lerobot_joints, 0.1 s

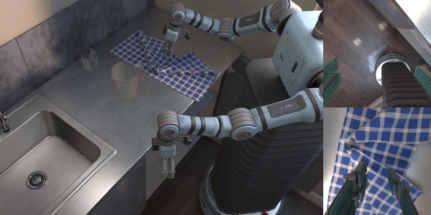R joints 33 33 82 28 -110 21, 444 -415 1013, 10 -5 -99, -45 -89 0, 36. L joints 63 0 42 0 -106 0, 552 212 1054, 0 0 -100, 0 -100 0, 120. Torso joints 484. Camera 675 782 2090, -11 -61 -78, -99 12 4
{"right_j1.pos": 32.7, "right_j2.pos": 32.7, "right_j3.pos": 81.7, "right_j4.pos": 28.0, "right_j5.pos": -109.7, "right_j6.pos": 20.9, "right_grip.pos": 30, "left_j1.pos": 63.5, "left_j2.pos": 0.0, "left_j3.pos": 42.1, "left_j4.pos": 0.0, "left_j5.pos": -105.7, "left_j6.pos": -0.1, "left_grip.pos": 100, "t1.pos": 484.3}

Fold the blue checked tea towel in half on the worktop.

{"right_j1.pos": 30.3, "right_j2.pos": 36.6, "right_j3.pos": 82.8, "right_j4.pos": 33.2, "right_j5.pos": -110.3, "right_j6.pos": 12.6, "right_grip.pos": 30, "left_j1.pos": 63.5, "left_j2.pos": 0.0, "left_j3.pos": 42.2, "left_j4.pos": 0.0, "left_j5.pos": -105.6, "left_j6.pos": -0.1, "left_grip.pos": 100, "t1.pos": 484.3}
